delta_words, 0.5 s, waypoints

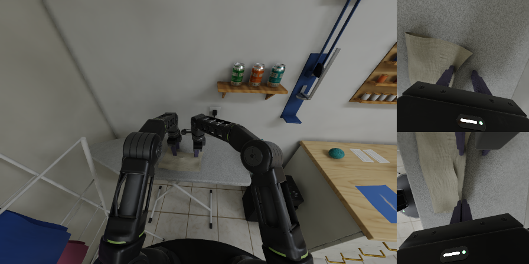R -13 638 539, -6 100 6, -4 -6 100, 2. L -147 666 594, 0 100 2, 18 -2 98, 51. Camera 1560, 0 65 76, 100 0 0

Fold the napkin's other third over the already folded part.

R right 5 up 5 near 13 tipaway 1 ccw 4 close 2 L left 2 down 2 away 1 tipaway 0 close 1
